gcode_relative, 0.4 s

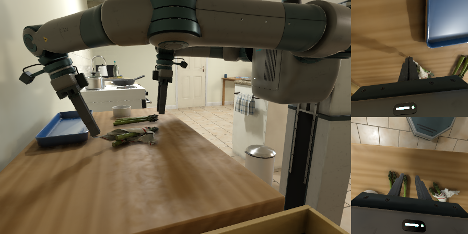R 513 -111 53, 12 3 -99, -13 99 1, 40. L 712 153 56, -34 -7 -94, 20 -98 0, 2. Base. Camera 539 742 235, -10 -96 -24, -99 11 -2

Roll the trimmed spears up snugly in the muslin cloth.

T1 G91 G1 X0.1 Y19.7 Z2.3 A-1.1 B1.4 C7.7 S36.0
T2 G91 G1 X0.0 Y0.0 Z0.0 A0.0 B0.0 C0.0 S2.0
